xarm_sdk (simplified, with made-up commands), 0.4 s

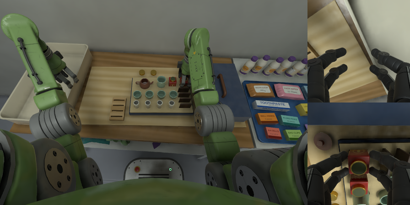R 556 -161 73, 0 0 -100, -100 -1 0, 38, tips 18 -27 147, 18 27 146, -18 27 146, -18 -27 147. L 487 399 160, 0 -1 -100, 51 86 -1, 46, tips 18 30 146, 18 -31 147, -18 -31 147, -18 31 147. Base. Head 0 62. Camera 98 1 682, 47 0 -88, 0 -100 0
right.set_servo_cartesian([555.8, -161.3, 73.0, 179.9, 0.1, -89.2])
right.set_gripper_position(258)
right.move_thumb(18.4, -26.9, 146.6)
right.move_index(18.4, 27.5, 146.4)
right.move_middle(-18.4, 27.1, 146.4)
right.move_ring(-18.4, -27.3, 146.5)
left.set_servo_cartesian([486.7, 398.9, 159.8, -179.6, 0.0, 149.6])
left.set_gripper_position(308)
left.move_thumb(18.4, 30.4, 146.2)
left.move_index(18.4, -31.2, 146.8)
left.move_middle(-18.4, -30.7, 147.0)
left.move_ring(-18.4, 30.7, 146.6)
base.move(0.0, 0.0, 0.0)
head.move(0.1, 62.0)

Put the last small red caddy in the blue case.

right.set_servo_cartesian([555.8, -161.2, 98.6, 179.9, 0.2, -89.2])
right.set_gripper_position(314)
right.move_thumb(18.4, -31.2, 146.6)
right.move_index(18.4, 31.8, 146.5)
right.move_middle(-18.4, 31.4, 146.4)
right.move_ring(-18.4, -31.7, 146.5)
left.set_servo_cartesian([486.6, 399.0, 159.9, -179.6, 0.1, 149.6])
left.set_gripper_position(306)
left.move_thumb(18.4, 30.5, 146.1)
left.move_index(18.4, -31.5, 146.9)
left.move_middle(-18.4, -30.6, 147.0)
left.move_ring(-18.4, 30.6, 146.7)
